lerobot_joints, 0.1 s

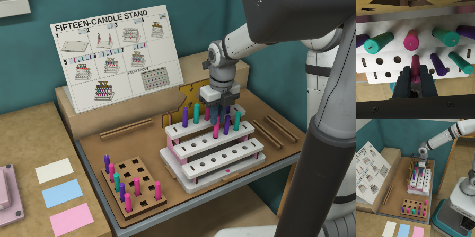R joints -20 13 117 0 50 -4, 470 145 977, 1 0 -100, 40 -91 0, 14. Torso joints 455. Base. Camera -337 339 1609, 79 -7 -61, -8 -100 1
{"j1.pos": -19.6, "j2.pos": 12.7, "j3.pos": 116.9, "j4.pos": -0.1, "j5.pos": 50.1, "j6.pos": -4.2, "grip.pos": 13, "t1.pos": 455.0, "forward.pos": 0.0, "left.pos": 0.0, "turn_left.pos": 0.0}

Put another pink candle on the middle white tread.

{"j1.pos": -19.6, "j2.pos": 13.1, "j3.pos": 117.2, "j4.pos": -0.1, "j5.pos": 49.5, "j6.pos": -4.2, "grip.pos": 0, "t1.pos": 455.0, "forward.pos": 0.0, "left.pos": 0.0, "turn_left.pos": 0.0}
